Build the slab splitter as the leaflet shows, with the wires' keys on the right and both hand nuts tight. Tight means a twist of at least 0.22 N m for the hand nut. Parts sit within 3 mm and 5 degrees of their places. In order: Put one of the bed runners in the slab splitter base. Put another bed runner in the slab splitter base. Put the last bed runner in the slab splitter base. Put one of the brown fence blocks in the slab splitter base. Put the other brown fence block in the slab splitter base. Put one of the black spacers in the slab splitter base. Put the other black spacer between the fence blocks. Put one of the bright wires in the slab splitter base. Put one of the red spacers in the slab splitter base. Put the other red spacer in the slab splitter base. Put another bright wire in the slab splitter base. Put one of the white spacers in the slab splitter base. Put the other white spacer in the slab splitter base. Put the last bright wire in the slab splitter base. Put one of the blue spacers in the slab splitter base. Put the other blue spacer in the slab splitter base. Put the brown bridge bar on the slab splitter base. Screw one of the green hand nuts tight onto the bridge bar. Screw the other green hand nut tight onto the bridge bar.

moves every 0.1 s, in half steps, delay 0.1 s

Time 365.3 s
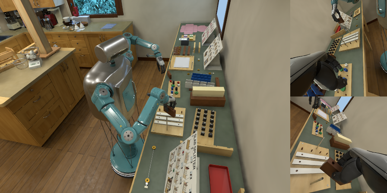C539 R523694458500600499578501563015t515532625i520561626m504562625e464685400 L519702594501600499451501587033t515477624i521429625m504430625e445636641

hold
hold
hold
hold
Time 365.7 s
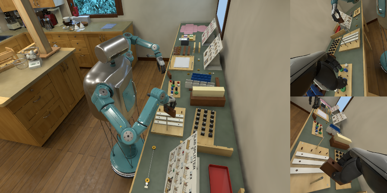C539 R523694458500600500578501563015t515532625i520561626m504562625e463685399 L519702594500600500451500587033t515477624i521429625m504430625e446636641

hold
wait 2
R518500523500488500500 L511498525500486500500t500502500i500498500m500498500
R535502544502478501500 L524498550500472500500
R543504556502474501500 L530498566500466500500
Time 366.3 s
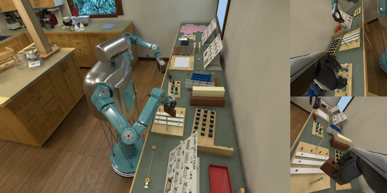C539 R525695459500600500576500565015t515532625i520561626m504562625e465685401 L520702595500600500448500586033t515478624i521429625m504429625e445636641

R542508558500474500500 L530498566500466500500
R537514558501472498500 L527498562500466500500
R535518559503472499500 L525500562500466500500
R532520560503474499500 L529502563501466498500
